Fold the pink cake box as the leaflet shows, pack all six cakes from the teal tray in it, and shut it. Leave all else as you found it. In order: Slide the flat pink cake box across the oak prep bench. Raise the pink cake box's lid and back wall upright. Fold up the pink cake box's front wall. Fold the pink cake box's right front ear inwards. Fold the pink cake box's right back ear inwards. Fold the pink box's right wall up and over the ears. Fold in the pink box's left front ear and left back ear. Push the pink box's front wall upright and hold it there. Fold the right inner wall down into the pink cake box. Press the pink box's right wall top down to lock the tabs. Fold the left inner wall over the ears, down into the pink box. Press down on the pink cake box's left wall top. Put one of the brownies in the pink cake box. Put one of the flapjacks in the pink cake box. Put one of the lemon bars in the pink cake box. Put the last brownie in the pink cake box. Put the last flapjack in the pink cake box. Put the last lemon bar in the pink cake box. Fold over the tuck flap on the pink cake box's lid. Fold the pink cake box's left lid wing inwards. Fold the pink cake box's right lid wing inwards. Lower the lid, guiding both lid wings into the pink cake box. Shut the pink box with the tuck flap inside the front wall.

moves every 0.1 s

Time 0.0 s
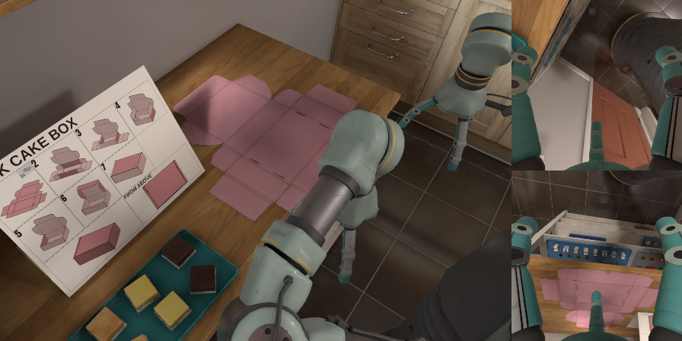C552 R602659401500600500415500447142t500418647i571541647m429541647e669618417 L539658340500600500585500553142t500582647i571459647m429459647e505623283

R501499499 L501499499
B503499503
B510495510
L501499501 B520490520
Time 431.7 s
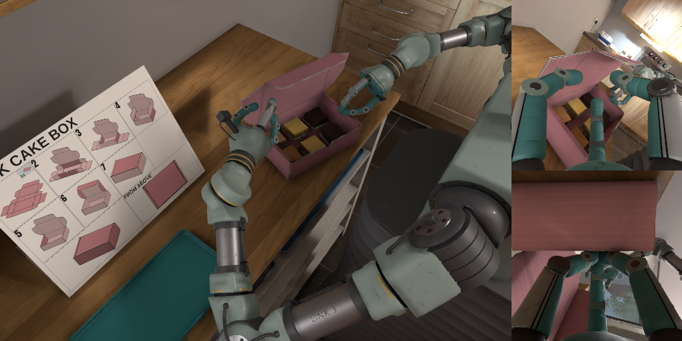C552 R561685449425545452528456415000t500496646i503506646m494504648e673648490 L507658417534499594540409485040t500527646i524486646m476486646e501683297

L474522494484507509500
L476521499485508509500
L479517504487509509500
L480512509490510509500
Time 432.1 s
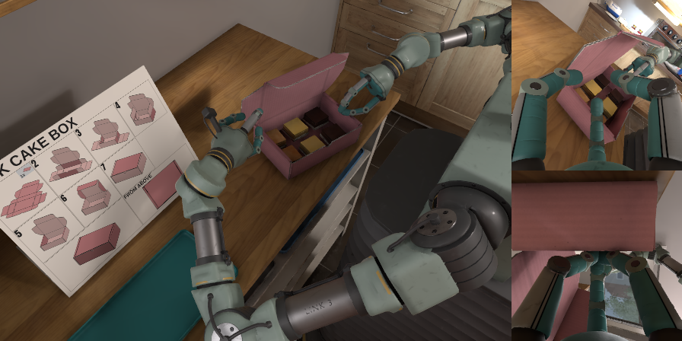C552 R561685449425546452528456415000t500496646i503506646m494504648e673648490 L500665417540516590546411495040t500528646i524486646m476486646e496676299

L482509513492510509500
L484507514493510509500
L486505513494509508500
L492503512496507506500
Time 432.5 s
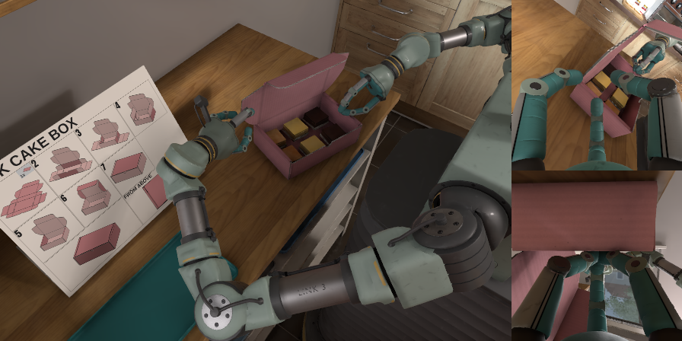C552 R561685449425546452528455415000t500496646i503506646m494504648e673648490 L494668421548527583554416496040t500528646i524486646m476486646e492670309

L500502511
L509501512
L513501513
L512500511
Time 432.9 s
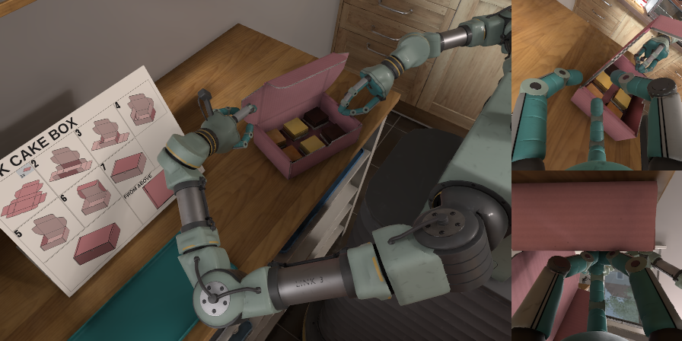C552 R561685449425545452528456415000t500496646i503506646m494504648e673648490 L496669425550530581556417496040t500528646i524486646m476486646e491669314

hold
hold
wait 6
L500500499
hold
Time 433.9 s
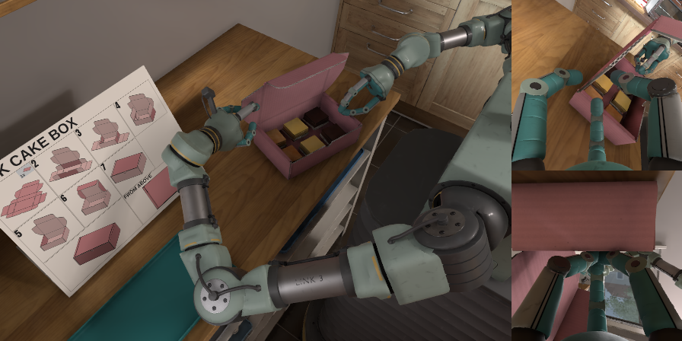C552 R561685449425545452528455415000t500496646i503506646m494504648e673648490 L497670426550530581556417496040t500528646i524486646m476486646e491670315

hold
hold
L503499498
L506499496
L507500494
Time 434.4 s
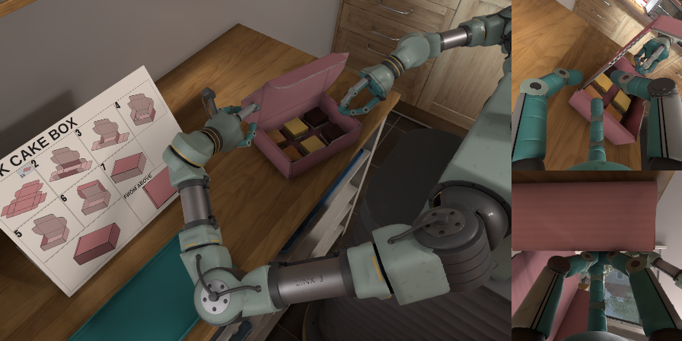C552 R561685449425545452528455415000t500496646i503506646m494504648e673648490 L498670426550530581556417496040t500528646i524486646m476486646e491670314

L507500492
L506500491
L506500491
L506500491i499501500
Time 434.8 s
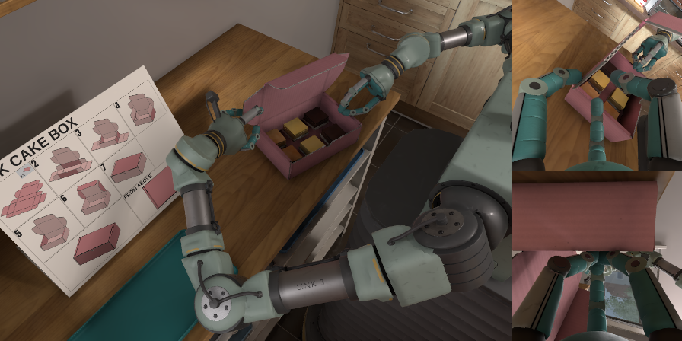C552 R561685449425545452528455415000t500496646i503506645m494504648e673648490 L499670424550530581556417496041t500528646i525485646m476486646e491670311

L507500492
L507500492i498501500
L507500493i497502500
L508500493
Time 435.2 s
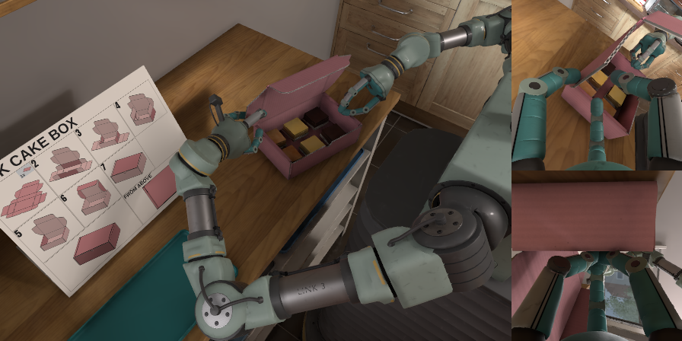C552 R561685449425545452528455415000t500496646i503506645m494504648e673648490 L501670422550530581556418496042t500528646i527485647m476486646e492671309

L509500494i495503499
L510500494
L510500495i494503498
L510501495i493504498
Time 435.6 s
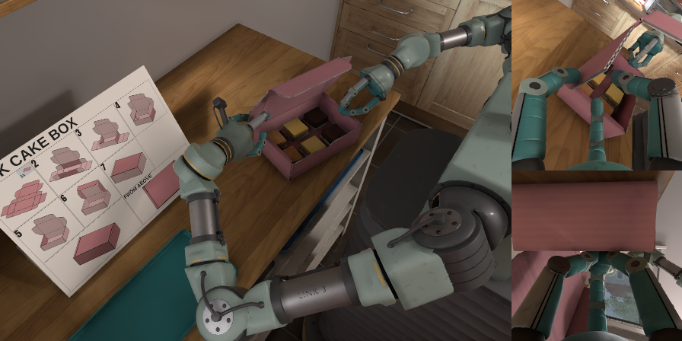C552 R560685449425546452528455415000t500496646i503506645m494504648e673648490 L504671420550530581556418496042t500528646i527485648m476486646e493671306

L510502496
L508502497i493504498
hold
hold
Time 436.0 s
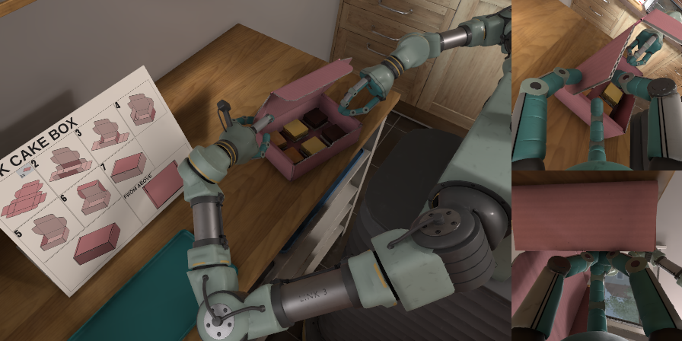C552 R560685449425546452528455415000t500496646i503506645m494504648e673648490 L506671419550530581556418496041t500528646i525486647m476486646e493672305

Li494503498
Li494503498
hold
hold
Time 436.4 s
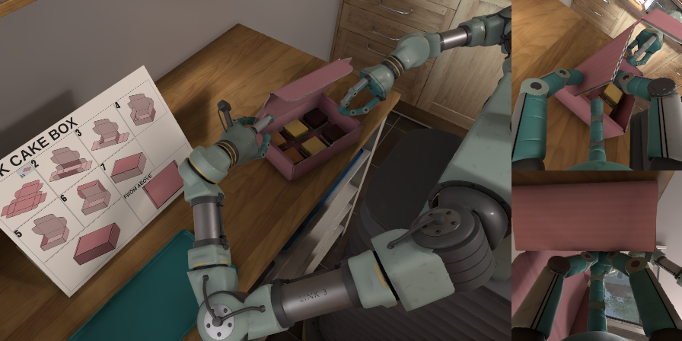C552 R560685449425546452528455415000t500496646i503506645m494504648e673648490 L506672419550530581556418496040t500528646i524486646m476486646e493672305

L506501499499497500500
L510501497499494500500
L513501496500494500500i495502499
L513501497500495500500
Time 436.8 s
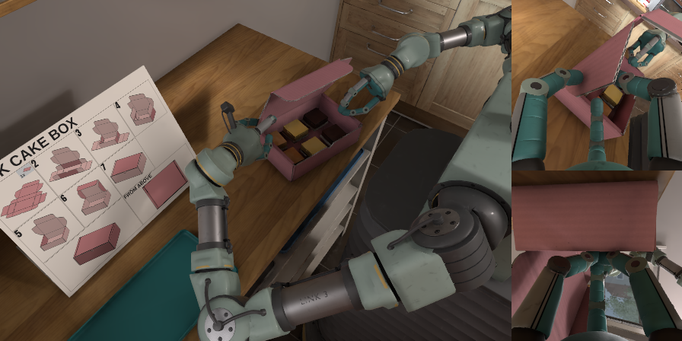C552 R560685449425546451528455415000t500496646i503506645m494504648e673648490 L507672418546531583557418499040t500528646i524487646m476486646e494672303

L513500498
L512500499
L512500500
L513500501i495503499
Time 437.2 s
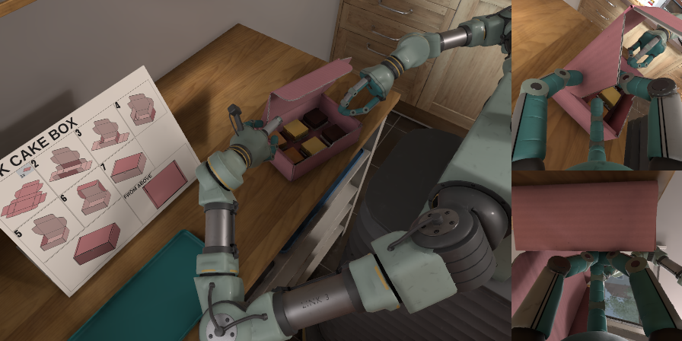C552 R560685449425546452528455415000t500496646i503506645m494504648e673648490 L510672418543531585557418501040t500528646i524486646m476486646e494673301

L513500502i496503500
L512499503
L512499504
L512500505
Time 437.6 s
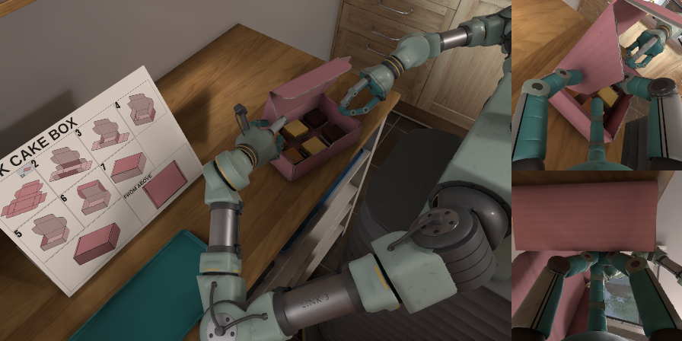C552 R560685449425546452528455415000t500496646i503506645m494504648e673648490 L514672418543531585557418501040t500528646i524485647m476486646e494673301

L512500505
L512499505
L510499504i495504498
hold
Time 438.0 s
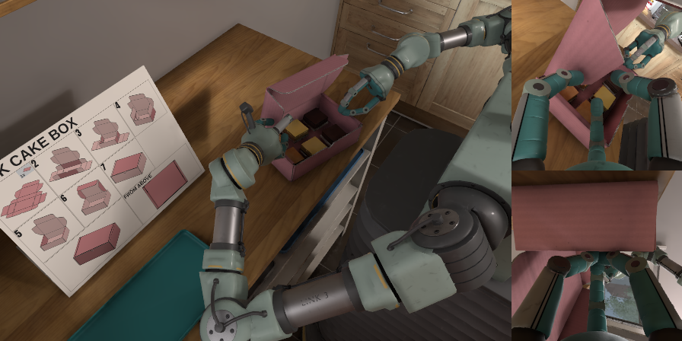C552 R560685449425546452528455415000t500496646i503506645m494504648e673648490 L517672420543531585557418501039t500528646i522487647m476486646e494674303

hold
Li499502499
Li500501499
Li501501500
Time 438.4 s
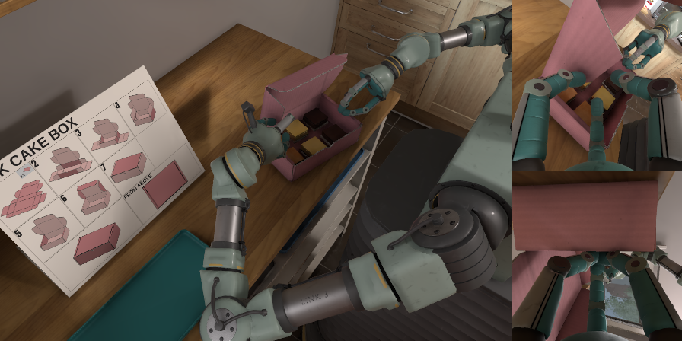C552 R560685449425545452528455415000t500496646i503506645m494504648e673648490 L517672420544531585557418501038t500528646i521488645m476486646e494674303

L499499498i502500500
L495499495i502500501
L492498493i502500501
L491498491i502499501
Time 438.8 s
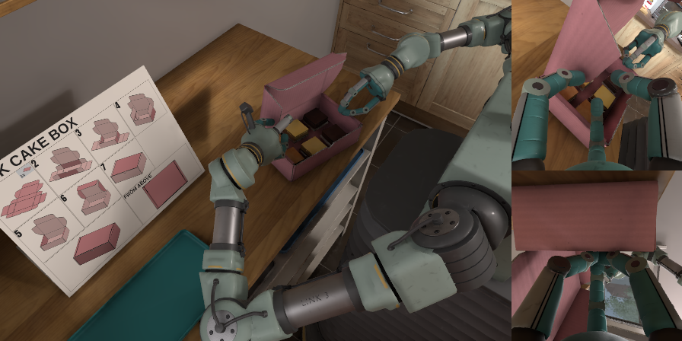C552 R560685449425545452528455415000t500496646i503506645m494504648e673648490 L516672419544531584557418501039t500528646i522488646m476486646e494673302

L491498491i502499501
L491499491i502499501
R502503499 L490500491
R502498499 L490500491i502499500
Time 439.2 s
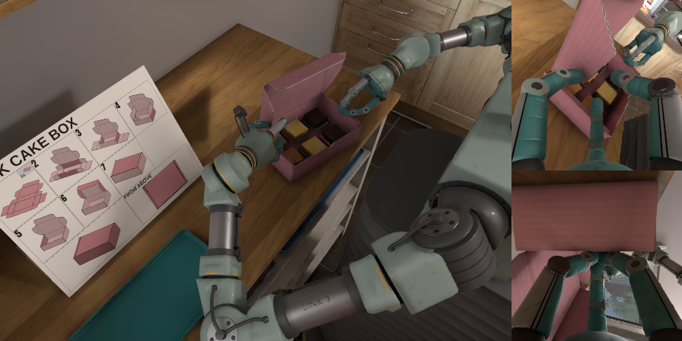C552 R561685449425545452528455415000t500496646i503506645m494504648e673648490 L513672416544531584557418501041t500528646i525487647m476486646e495673299

R503493500 L490500491i501499500
R504487501 L490499491
R506481503 L491498489i499500499
R508478505 L493498488
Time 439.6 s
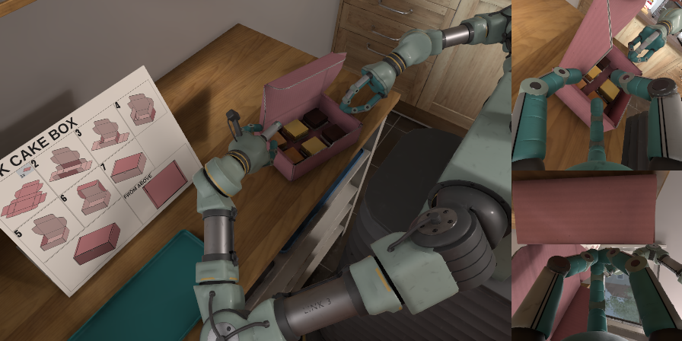C552 R561683450425546452528455415000t500496646i504505646m494504648e674647490 L510673414544531584556417501041t500528646i526486647m476486646e495672297

R508482504 L495499489i499500500
R506488503
L499500496
hold
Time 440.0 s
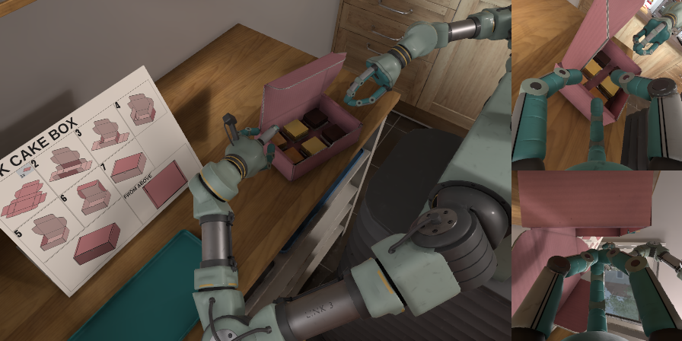C552 R563678451425546452528456415000t500496646i504505646m494504648e677644489 L508672411544531584557418501041t500528646i525486647m476486646e496672294

hold
hold
R510493508500496504500t500523484i475483477 L503500497496501497500t500497500i496502500m503501500
R518487517501492509500t500511491i485489487m519488483 L505502496492502495500t500496500i495503500m504502500
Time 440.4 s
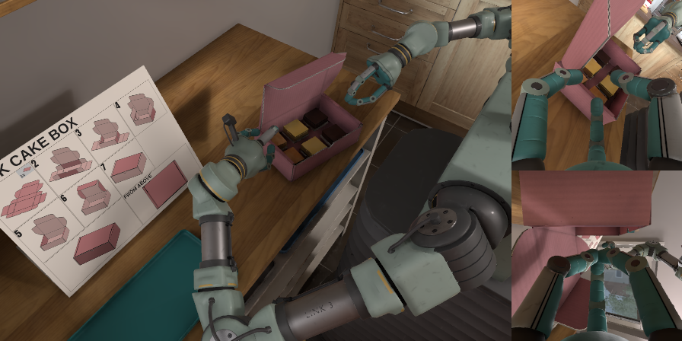C552 R565677452426544450530456415000t500496646i505505646m494504648e677644489 L508673411545532584555417502038t500527646i523487647m477487646e496671294

R523481526501489513500t500488499i508502498m494502496 L508504496489502492500t500496500
R522479529501487516500t500473501i522511501m481511499 L509505497487502491500t500496500i495503499m504502500
R517480530501486517500t500476501i524513502m475515501 L510506499486503491500t500496500i495503500m504502500
R510483530502486517500t500478501i521512503 L509506502486503491500t500496500
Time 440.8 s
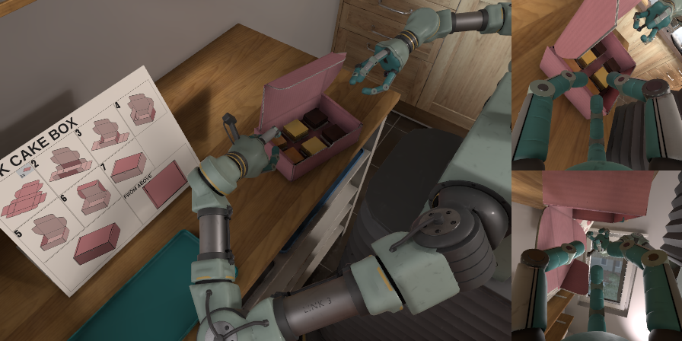C552 R571672460427535442546462420031t500474647i520511646m481511646e683641487 L511675410549538578548413511028t500522646i518489646m481489646e494669296

R503485532502485517500t500490500 L510508505485502491500t500496500i496502500m504502500
R497487535503485517500 L511509508485502491500t500496500i495503500m504502500
R491489536503485516500 L512510508484502492500t500496500m504502500
R487491535503485516500e455532513 L511510509484501493500t500496500i496503500m504502500
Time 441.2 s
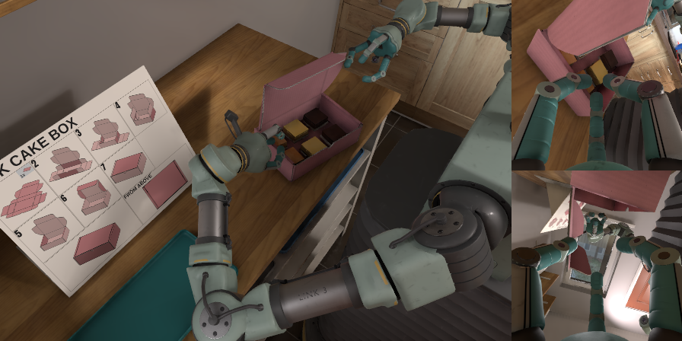C552 R570667473433522429566476429055t500464647i531518647m469518647e677646489 L514679412556545569539412527017t500517646i513493647m485491646e492667303

R483492531503485516500 L509509506487501494500t500496500i495503500m504503500
R480492527503485516500 L506509504490501495500t500496500i495503500m504503500
R476492523503486516500 L503508501t500496500i495503500m504503500
R472492519503486516500 L501507499497500499500t500496500i495503499m504502500
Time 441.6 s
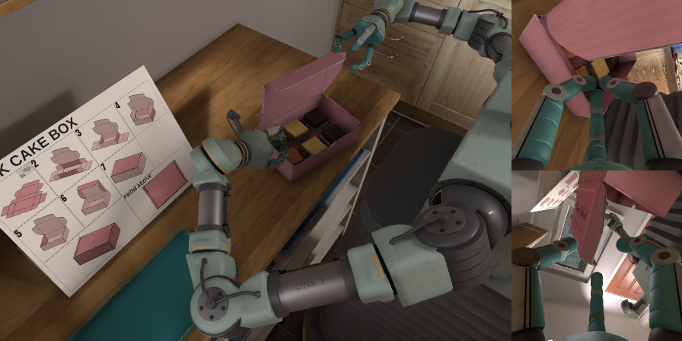C552 R563665482442513420580491441055t500464647i531518647m469518647e661655493 L516682414559550563534413536006t500512646i508496647m490494647e490666308

R473493512502487515500 L500507498t500496500i495503499m504502500
R476495505502488514500 L500507499t500496500i496502500m504502500
R481496497502491510500 L500506499t500496500m504503500
R484496492501494506500 L501505500t500495500m505503500
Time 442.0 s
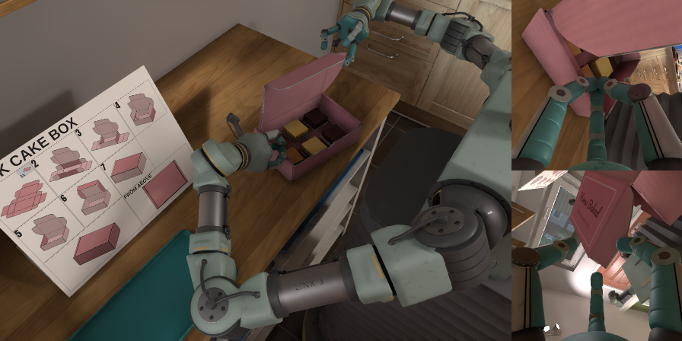C552 R556664484451507413587504451055t500464647i531518647m469518647e644659494 L516684414559550563534413537000t500509647i506497648m492496647e491667308

R486496487 L501504499t500497499i495503498m504502498
R486497484 L501505499t500490495i487507492m513506493
R489498485 L501505499t500481489i478512484m522512484
Lt500474483i470515474m530515475
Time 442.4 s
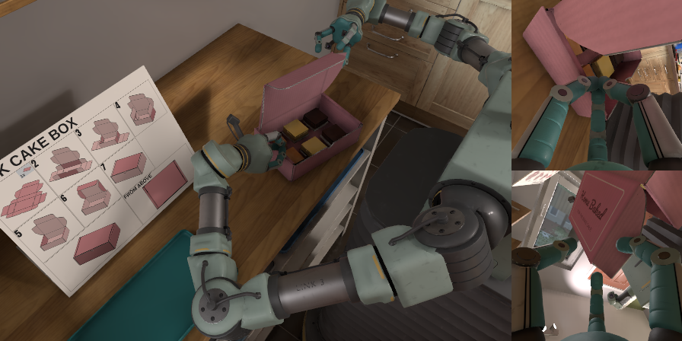C552 R552663480453507412588505453055t500464647i531518647m469518647e640660494 L516685414559550563534413536000t500509648i505500647m494499647e491668308

hold
hold
hold
R501499496499500501500 L501503498
R502499493498500501500 L501505497
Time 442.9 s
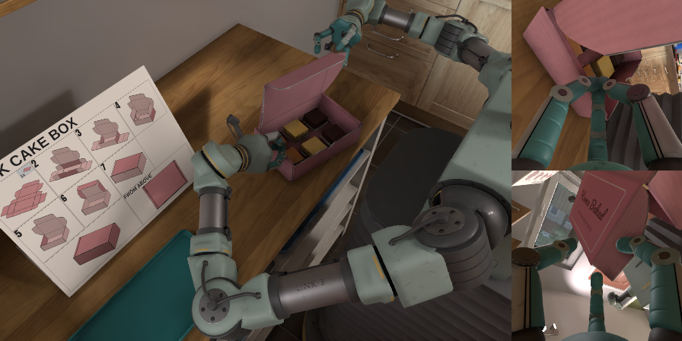C552 R551663479453506412588505453055t500464647i531518647m469518647e640661494 L516685414559550564534413536000t500509647i505500647m494500646e491668308

R504499490498500502500 L500506497
R506499489499500502500 L500507497
R507499489501500503500
R507499488503500504500
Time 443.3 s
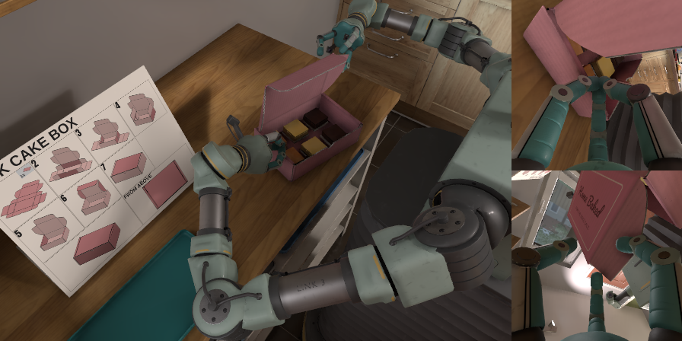C552 R553663476453504412588507453055t500464647i531517647m469518647e642662493 L516686414559549564534413536000t500509648i505501646m495501646e491668307

R507500488504500504500i500501500
R508500487505500504500
R508501486505500504500i500502500
R507501485505500504500
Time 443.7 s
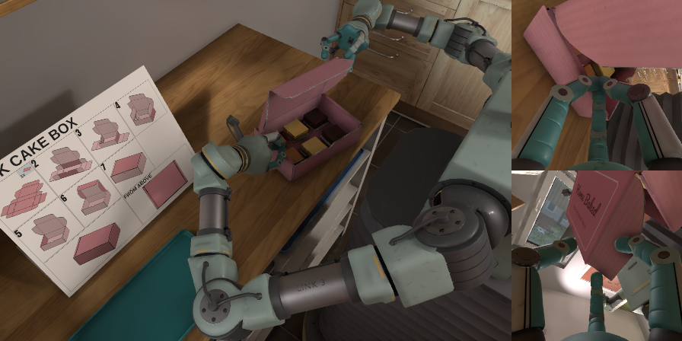C552 R556664473452506412587514453055t500464647i530516646m469518647e647662493 L516686414559549564534413536000t500509648i505501646m495501646e491668307

R506501486504500504500i501504501
R505500486504499504500i501504501 L500506498
R504501486503499503500
R503501487i502504501
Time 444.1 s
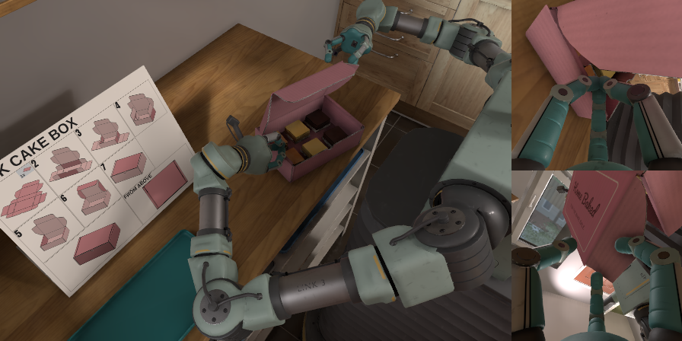C552 R558665469452508412587520455054t500464647i530516646m469518647e650662492 L516686414559549564534413536000t500509648i505501646m495501646e491668307

R501501487500500501500
R498501486499501501500i503505501
R496502487
R496502488499502501500
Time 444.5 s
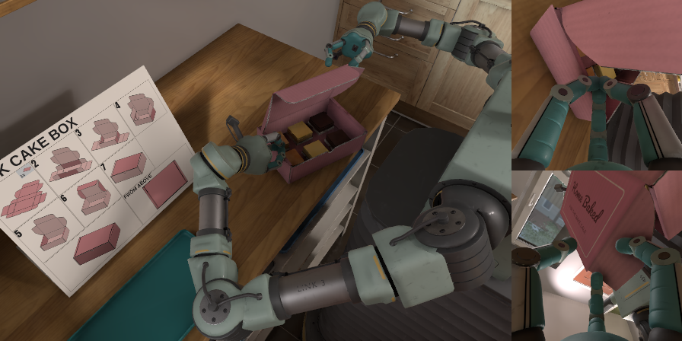C552 R557665465452508413586521454055t500464647i530518646m469518647e652663492 L516686414559549564534413536000t500509648i505501646m495501646e491668307

R495501489498502501500 L501506499499500500500
R495500488i504504501
R494499488497501500500
R493499489497501499500
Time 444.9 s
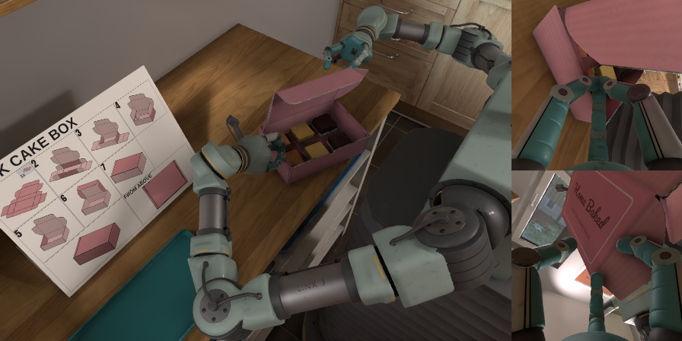C552 R556665463450506413585520452056t500464647i531518646m469518647e652665491 L516686414560549563534413536000t500509648i505501646m495501646e491668308

R492500489497502499500
R492500490
R491500490498502499500
R491500490498501499500
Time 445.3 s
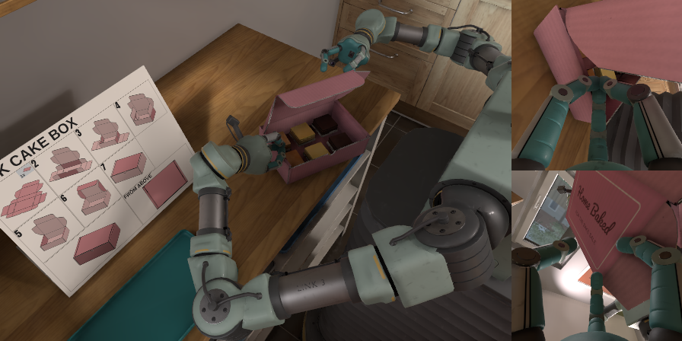C552 R554666461449505414585519450056t500464647i531518646m469518647e651666491 L516686414560549563534413536000t500509648i505501646m495501646e491668308

R493499492498501499500i503504502
hold
hold
Ri503505501
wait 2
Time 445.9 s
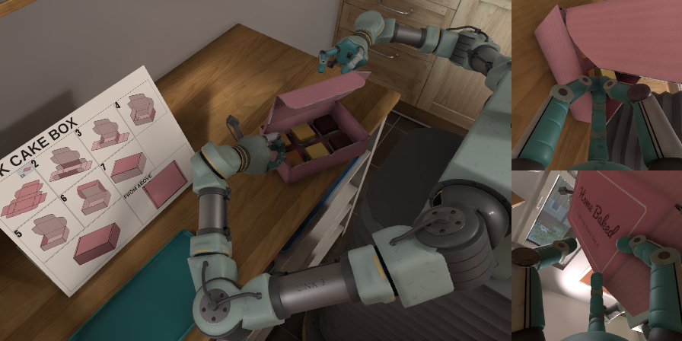C552 R552665459448504415584518449056t500464647i531517647m469518647e651667491 L516686414560549563534413536000t500509648i505501646m495501646e491668308

R500497505
R501495513
R504495518
R509496519
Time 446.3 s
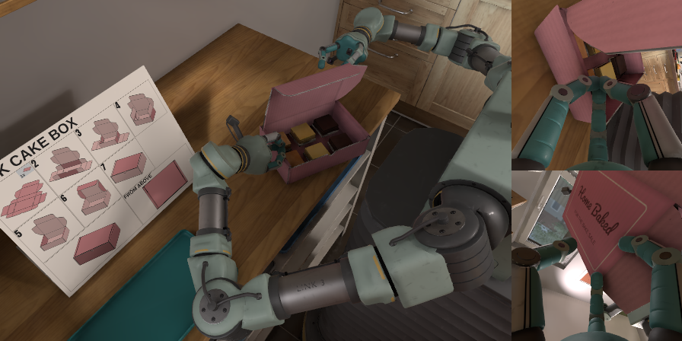C552 R553665463448504415585517449058t500464647i533520648m469518647e650666491 L516686414560549563534413536000t500509648i505501646m495501646e491668308

R515497516500505500500i501503500
R521498513500510500500i499499500
R528501511501514500500i498497499
R532503510501516500500i497496499
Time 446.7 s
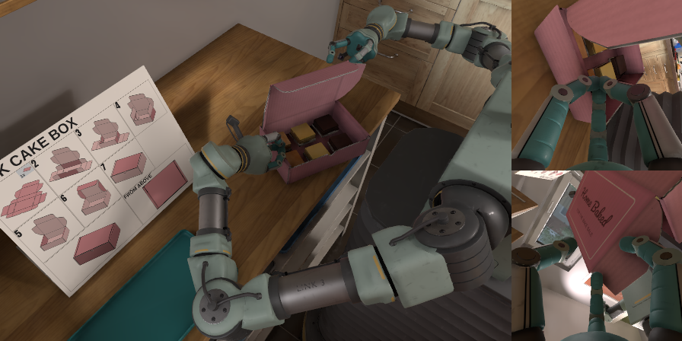C552 R559665468439504420579517441057t500464647i533520647m469518647e659663491 L516686414560549563534413536000t500509648i505501646m495501646e491668308

R533504510501517500500
R531505508501516500500
R527505504501515500500
R523505499501514501500
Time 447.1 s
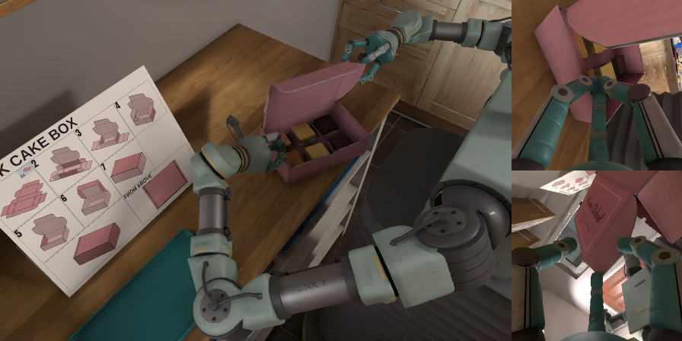C552 R569666471426504433567518428056t500464647i531518647m469518647e676656487 L516686414560549563534413536000t500509648i505501646m495501646e491668308

R521506493500513501500
R520506487499511502500
R516507483499510502500
R510507483499510502500
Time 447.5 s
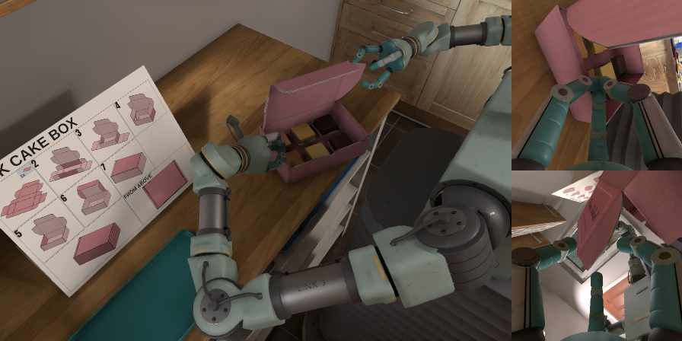C552 R574668469419503442558519421056t500464647i531518647m469518647e687646484 L516686414560549563534413536000t500509648i505501646m495501646e491668308

R503506483499510502500
R498505485499509501500
R494503487
R492501489500503500500
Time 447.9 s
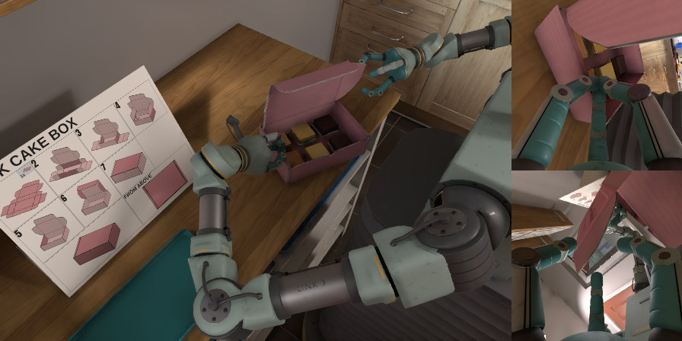C552 R574670464413501450549519415056t500464647i531518647m469518647e689642483 L516686414560549563534413536000t500509648i505501646m495501646e491668308

R490500491
R490500493
R492500495
hold
